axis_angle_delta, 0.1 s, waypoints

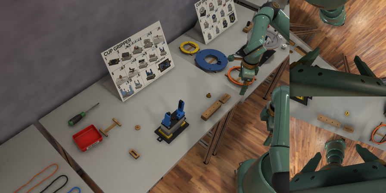R 389 -135 222, 0 0 -100, 0 -100 0, 110. L 315 147 257, 0 0 -100, 0 100 0, 110. Base. Camera 675 832 1184, 12 -63 -76, -98 -19 0

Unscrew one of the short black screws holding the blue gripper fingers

right position: 0.0 0.1 0.0
left position: 0.1 0.1 0.0
base: 0.3 1.3 -2.1
